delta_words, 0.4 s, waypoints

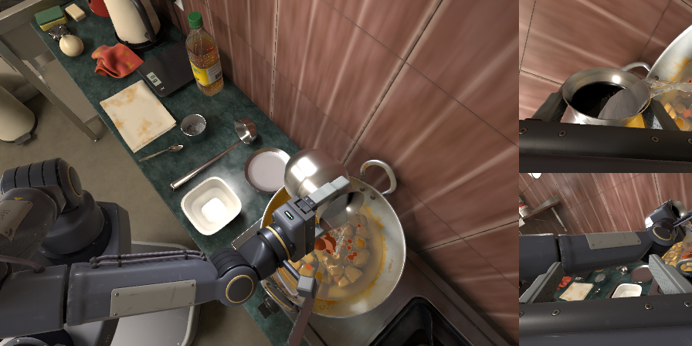R -179 414 -76, 29 7 95, 90 33 -30, 110. L 136 511 162, 82 10 56, 12 94 -33, 85. Camera 841, 0 92 39, 100 0 0

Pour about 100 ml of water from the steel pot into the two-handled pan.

R right 0 tipaway 0 L up 1 near 1 tipaway 2 tipleft 1 close 9
